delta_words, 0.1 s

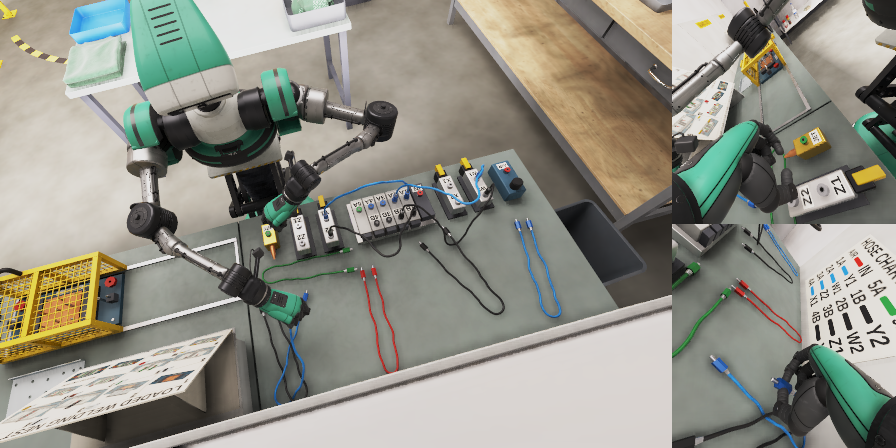R -202 893 173, -3 96 -27, 99 0 -11, 1, tips 18 35 106, 19 57 107, 7 44 63, -10 42 56, -22 42 51. L -242 849 451, 0 100 0, 93 0 36, 12, tips 17 -28 107, 17 -66 108, 7 -43 74, -10 -40 66, -21 -39 60. Base. Camera 992, -8 89 45, 100 9 0

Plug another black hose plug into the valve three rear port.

R left 28 up 25 near 14 ccw 3 close 1t502515490i502487493m500500500r500500500l500500500 L right 0 open 1t500500500i500499500m500500500r500500500l500500500 B500500500
